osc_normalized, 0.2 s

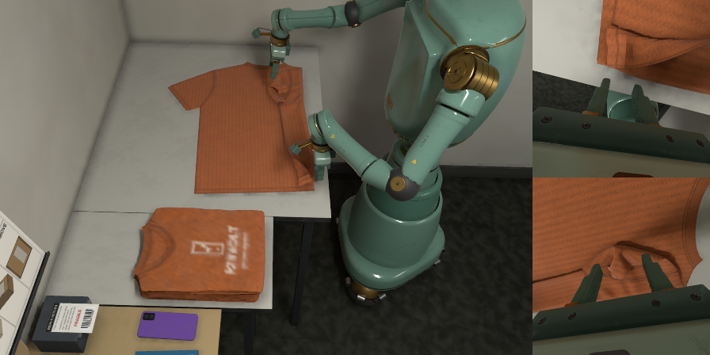R 507 -300 103, 14 -1 -99, 0 -100 1, 60. L 378 161 46, -6 -1 -100, 1 -100 0, 34. Base. Camera 617 1228 1255, -4 -65 -76, -100 4 2

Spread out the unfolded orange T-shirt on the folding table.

[-0.045, 0.010, -0.013, -0.006, -0.064, -0.001, -0.10, 0.028, -0.001, -0.055, 0.000, 0.000, 0.000, 0.37, 0.000, 0.000, 0.000]
